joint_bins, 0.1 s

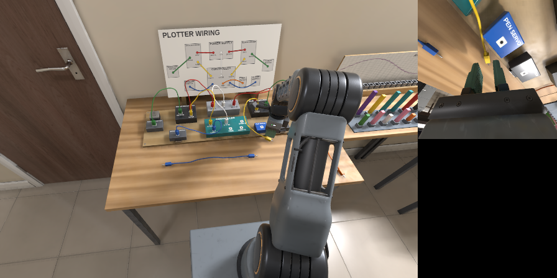R joints 19 39 95 0 46 101, 527 -159 58, 0 0 -100, 86 -50 0, 24. Torso joints 471. Base. Head -7 52. Camera 15 158 693, 62 -7 -78, -11 -99 0

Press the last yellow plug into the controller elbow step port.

128 129 128 128 127 128 18 128 128 128 128 128 128
